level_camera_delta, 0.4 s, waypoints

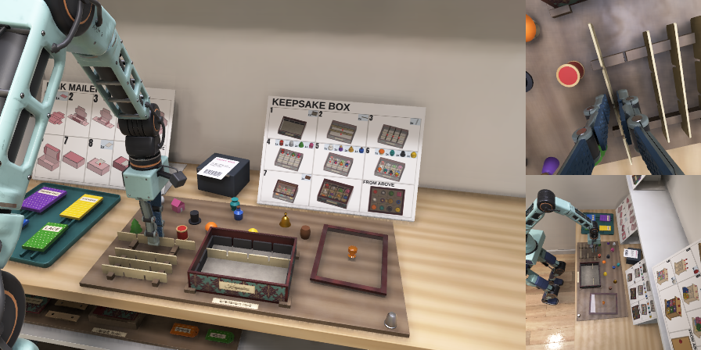R -237 580 765, 0 100 0, -19 0 -98, 14. Base. Camera 626, 1 48 88, 100 -2 0

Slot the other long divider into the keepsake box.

R499506499500500500500 B500500500
